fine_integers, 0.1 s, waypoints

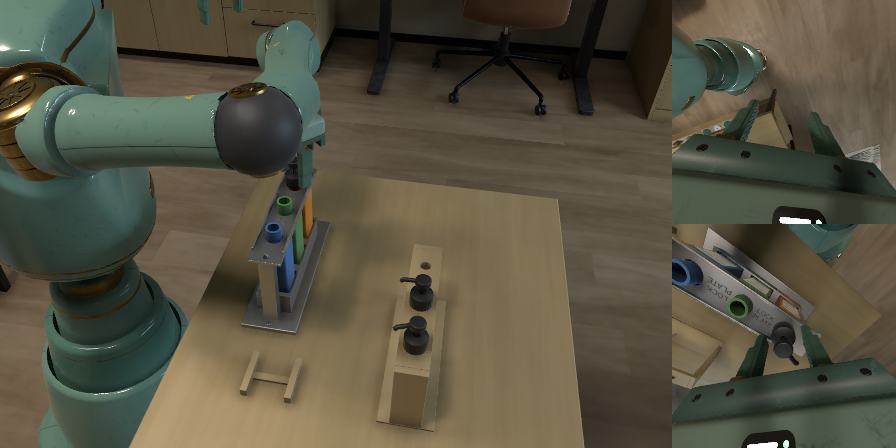R 397 -143 167, 0 1 -100, -38 92 1, 47. L 331 237 293, -7 11 -99, 86 51 0, 68. Base. Camera 265 -966 776, 18 73 -66, 97 -24 0
39680,-14299,16705,-6107,30811,84,4679,33142,23658,29253,-14940,-26332,-956,6835,0,0,0

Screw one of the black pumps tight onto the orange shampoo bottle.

39621,-14365,16405,-6521,30737,117,2010,33149,23733,29257,-14910,-26269,-1034,6835,-2,2,-1
